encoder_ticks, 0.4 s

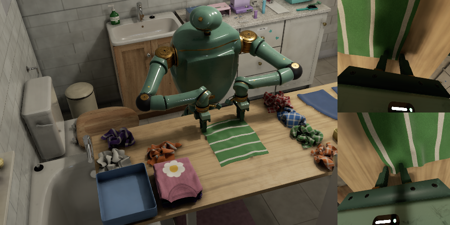R joints 83 38 -89 128 103 -110 35, 391 -126 14, 7 0 -100, 100 0 7, 30. L joints 88 32 -95 128 103 -107 40, 374 95 13, 6 0 -100, -100 0 -6, 31. Torso joints 236. Base. Camera 1736 -585 1243, -77 16 -62, 26 96 -7
2998,2485,1033,3500,3224,794,2443,30,3045,2415,972,3501,3223,830,2507,31,236,0,0,2048

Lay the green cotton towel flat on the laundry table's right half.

2995,2482,1036,3487,3218,796,2429,24,3041,2417,977,3490,3215,833,2494,25,236,0,0,2048
